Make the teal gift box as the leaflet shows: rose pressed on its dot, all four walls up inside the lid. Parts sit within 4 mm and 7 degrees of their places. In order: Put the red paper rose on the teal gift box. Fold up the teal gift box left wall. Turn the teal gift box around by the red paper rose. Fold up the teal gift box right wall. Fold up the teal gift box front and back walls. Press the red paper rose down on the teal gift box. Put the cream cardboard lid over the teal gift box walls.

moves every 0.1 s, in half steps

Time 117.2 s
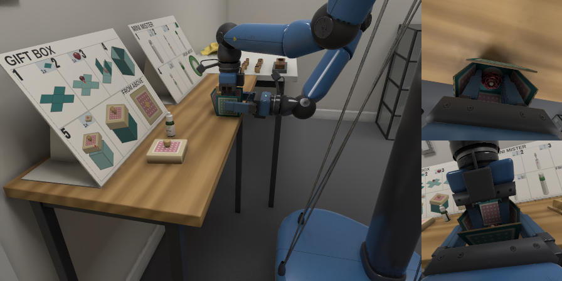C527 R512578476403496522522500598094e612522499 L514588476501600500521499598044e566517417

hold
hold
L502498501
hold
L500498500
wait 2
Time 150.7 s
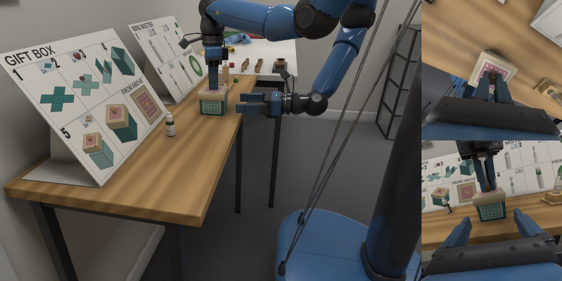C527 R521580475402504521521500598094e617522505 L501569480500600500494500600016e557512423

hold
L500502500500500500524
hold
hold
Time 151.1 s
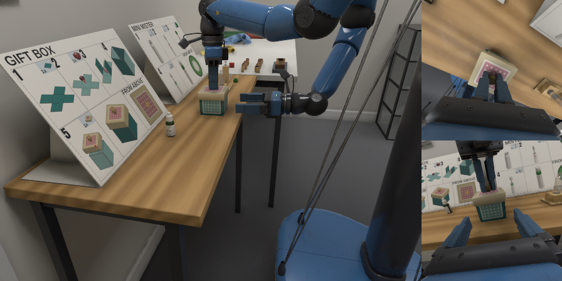C527 R521580476402504521521500598094e617522505 L501569480500600500494500600017e557512423

hold
hold
hold
L501496498500500500505
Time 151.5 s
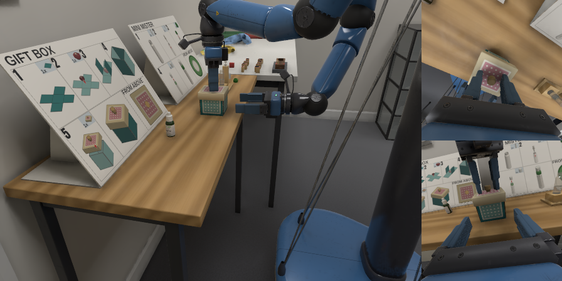C527 R520580476402504521521500598094e617522505 L501569480500600500494500600045e557513423

R503496502 L501490498
R508494507 L500482500500500500508
R510494511 L501476503
R510492511 L502474501500500500508
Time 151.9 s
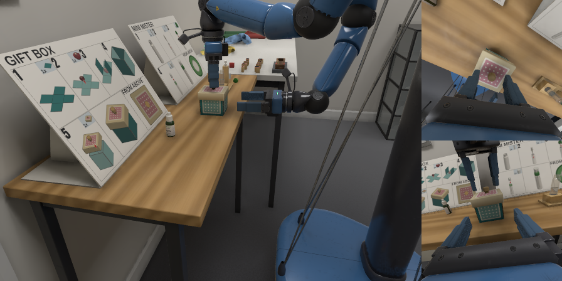C527 R522579477402504521521500598094e619522507 L501566480500600500494500600053e557512423

R512492514 L502474501
R512492514 L502474501500500500510
R512494514 L500476500
R512492514 L500480496500498500513
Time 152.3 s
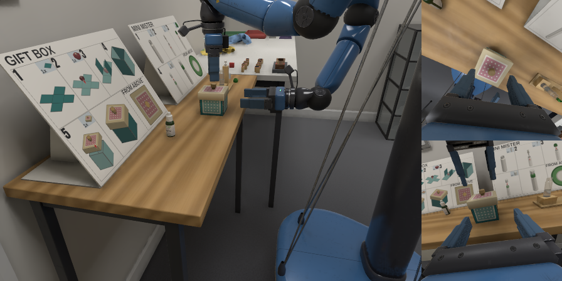C527 R525577480402504521521500598094e622521510 L501560480500600500494500600078e557512423

R514492515 L503482479500496500500
R516490516 L508484458500494500510
R516490516 L514490441500492500500
R516490516 L515494430500492500500
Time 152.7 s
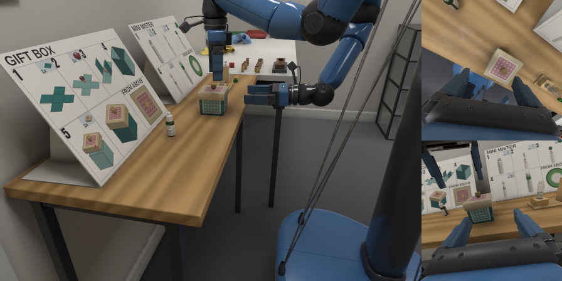C527 R528575484402505521521500598094e626520514 L503557472500600500489500599094e560515418

R515490514 L515498430498494499500
R514492515 L515500435498494499500
R512492514 L514500436500494500500
R514494515 L513498438500494500500
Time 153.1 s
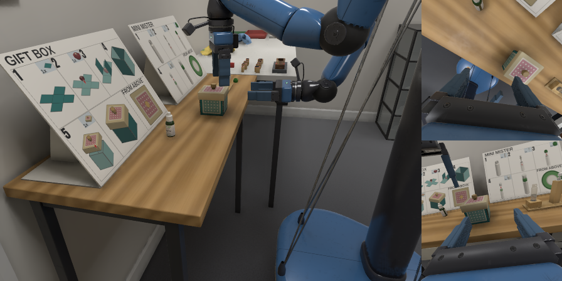C527 R531573487402504521521500598094e630518518 L507556455500600501484499599094e567519409

R512494514 L514498441498494499500
R511494513 L513500443498494499500
R510494511 L513502447
R509494508 L509502457500498500500
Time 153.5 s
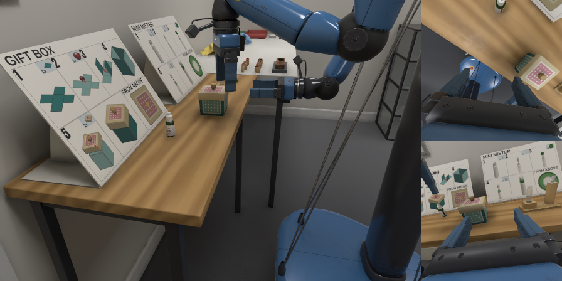C527 R533572490402504521521500598094e632517520 L510556443500600500481500598094e573521402

L504500474
hold
L500500500
R499500502
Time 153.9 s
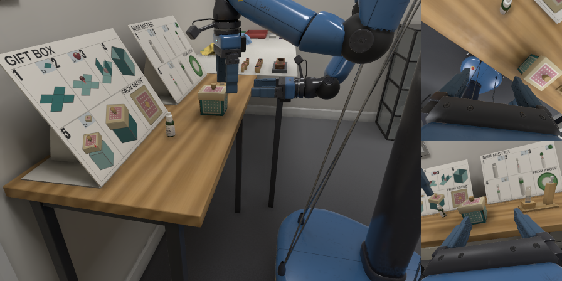C527 R534572490402504521521500598094e633517521 L510556441500600500480500598094e575521401

hold
hold
hold
hold
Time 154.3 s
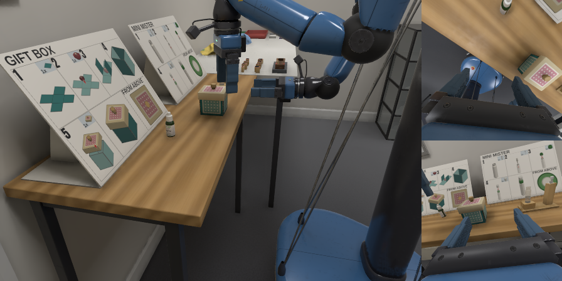C527 R534572491402504521521500598094e633517521 L510556441500600500480500598094e575521401

hold
hold
hold
hold
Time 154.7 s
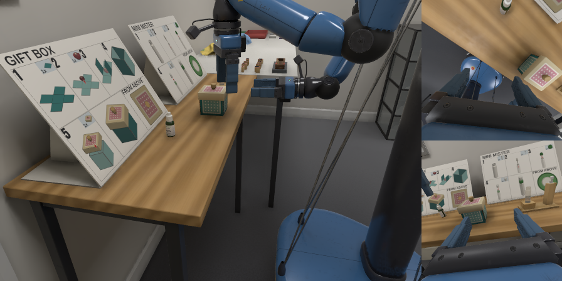C527 R534572491402504521521500598094e633517521 L510556441500600500480500598094e575521401

hold
hold
hold
hold
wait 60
done
